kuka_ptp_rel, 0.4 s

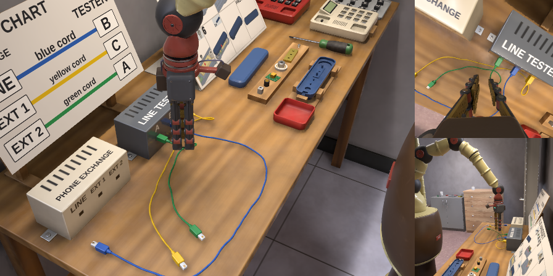R joints -13 30 31 84 0 35 -15, 620 136 87, 0 0 -100, 47 -88 0, 24. Torso joints 305. Camera 254 766 716, 33 -68 -66, -90 -45 1

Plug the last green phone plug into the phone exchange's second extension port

PTP_REL {A1 -4.91, A2 -1.70, A3 1.02, A4 1.99, A5 0.40, A6 -1.27, A7 -36.77}
